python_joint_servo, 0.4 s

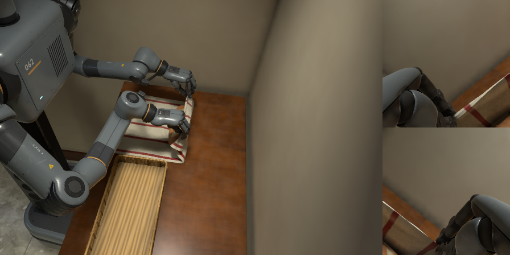R joints 49 28 -86 108 -16 -80 96, 515 86 107, 45 6 -89, 88 14 46, 0, tips 17 37 125, 24 50 125, 6 49 125, -13 48 121. L joints -23 11 -10 131 -9 -44 17, 493 275 107, 45 3 -89, -89 -5 -46, 0, tips 16 -35 125, 24 -49 124, 6 -49 125, -13 -48 121. Torso joints 677. Base. Camera 632 -575 943, -8 63 -77, 97 22 8
right.servo_j([0.853, 0.491, -1.499, 1.879, -0.280, -1.405, 1.671])
right.gripper.move(0.000)
right.move_thumb(0.017, 0.037, 0.125)
right.move_index(0.024, 0.050, 0.125)
right.move_middle(0.006, 0.049, 0.125)
right.move_ring(-0.013, 0.048, 0.121)
left.servo_j([-0.408, 0.197, -0.175, 2.282, -0.149, -0.766, 0.303])
left.gripper.move(0.000)
left.move_thumb(0.016, -0.035, 0.125)
left.move_index(0.024, -0.049, 0.124)
left.move_middle(0.006, -0.049, 0.125)
left.move_ring(-0.013, -0.048, 0.121)
torso.move(0.677)
base.move(0.000, 0.000, 0.000)

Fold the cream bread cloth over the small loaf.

right.servo_j([0.859, 0.500, -1.484, 1.859, -0.268, -1.374, 1.665])
right.move_thumb(0.020, 0.062, 0.115)
right.move_index(0.023, 0.035, 0.119)
right.move_middle(0.006, 0.042, 0.121)
left.servo_j([-0.362, 0.192, -0.173, 2.249, -0.151, -0.780, 0.307])
left.move_thumb(0.019, -0.062, 0.115)
left.move_index(0.023, -0.035, 0.118)
left.move_middle(0.006, -0.042, 0.121)
left.move_ring(-0.012, -0.049, 0.121)
base.move(-0.010, 0.000, 0.010)
